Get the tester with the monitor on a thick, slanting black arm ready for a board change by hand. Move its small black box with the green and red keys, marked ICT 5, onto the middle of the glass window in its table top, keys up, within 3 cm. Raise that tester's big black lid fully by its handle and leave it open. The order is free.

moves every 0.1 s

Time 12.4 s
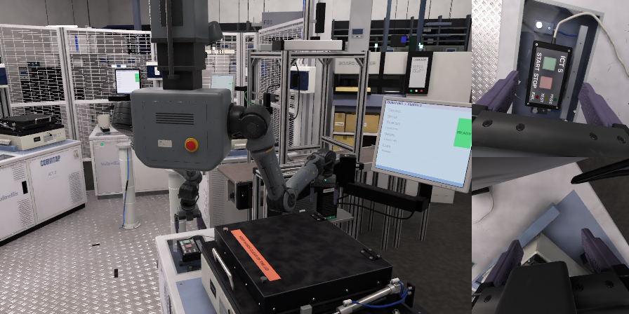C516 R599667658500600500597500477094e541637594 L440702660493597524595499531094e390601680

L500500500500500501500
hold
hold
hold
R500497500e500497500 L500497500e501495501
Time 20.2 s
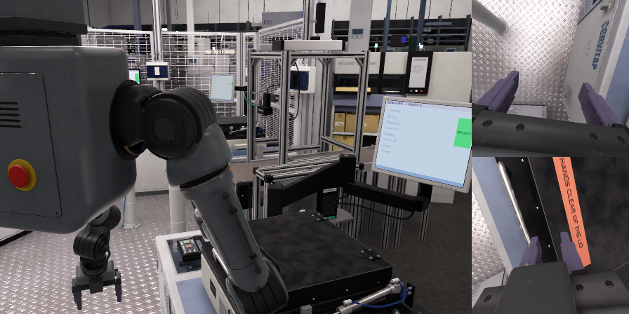C516 R494644507529588536589461524033e507603403 L400670482492597525595500531094e350569502

R467513515505492494500
R476515511503494496500
R485513507502496498500
R493507503501498499500
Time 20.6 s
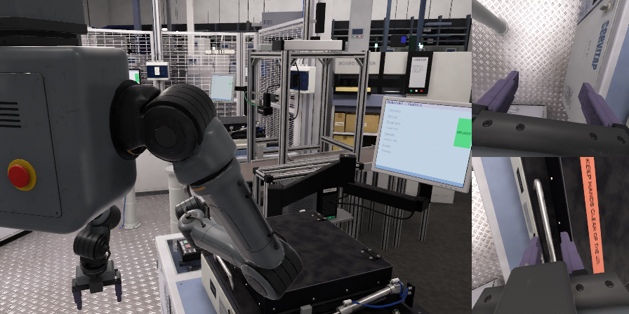C516 R483650512532584544583453529033e513599413 L400670482492597525595500531094e350569502

R498502501
hold
hold
R503508505
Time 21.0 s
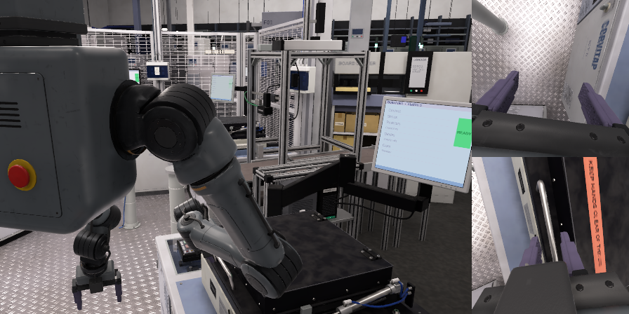C516 R482651512532584544583453530033e513599414 L400670482492597524595500531094e350569502

R506516510e484509496
R507520512e482509497
R507521511
R507517510
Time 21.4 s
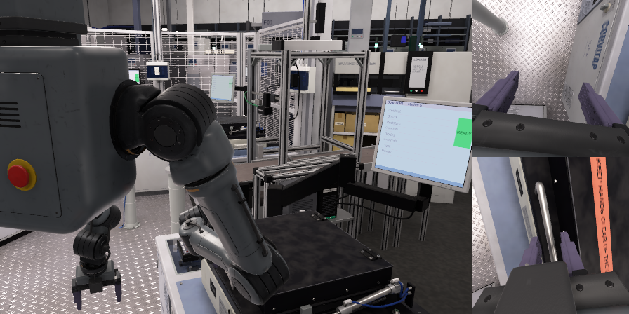C516 R485659517532584544583453530033e506603413 L400670482492597524595500531094e350569502

R505513506
R503507503
hold
R500500500500499500500
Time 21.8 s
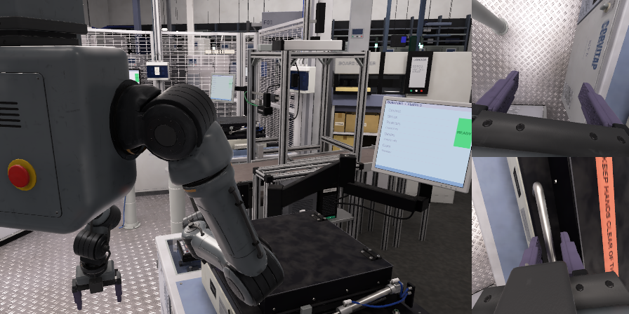C516 R487663519532584544583453530033e505603414 L400670482492597524595500531094e350569502

R500500500500499500467
hold
hold
hold
